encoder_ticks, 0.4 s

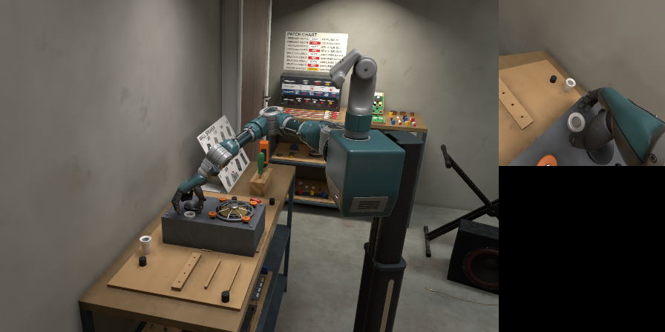R joints 89 63 -102 112 53 -51 64, 558 -195 144, 2 12 -99, 100 3 2, 52, tips 15 13 125, 24 81 126, 6 80 125, -10 40 64, -22 39 59. Torso joints 759. Base. Camera 469 1100 836, -9 -92 -37, -100 8 2
3061,2766,886,3327,2656,1470,2781,52,15,13,125,24,81,126,6,80,125,-10,40,64,-22,39,59,759,0,0,2048

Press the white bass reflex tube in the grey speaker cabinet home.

3093,2731,872,3332,2646,1390,2781,52,15,13,125,23,81,126,6,80,125,-10,40,66,-21,39,59,762,0,0,2048
